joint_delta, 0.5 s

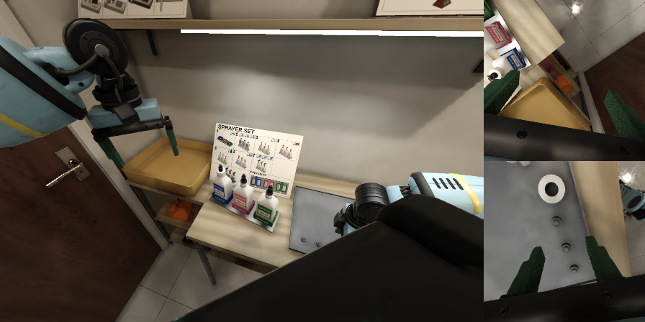R joints 65 99 -90 136 66 -62 -1, 211 -422 97, 0 0 -100, -70 71 0, 53. L joints 108 16 -72 84 -84 111 -110, 467 61 405, 0 0 -100, 0 100 0, 110. Torso joints 505. Base. Camera 109 -32 640, 71 -28 -65, -37 -93 0

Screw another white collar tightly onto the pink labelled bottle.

R476575419462474617301500 L501500500500500500500500 B500500500
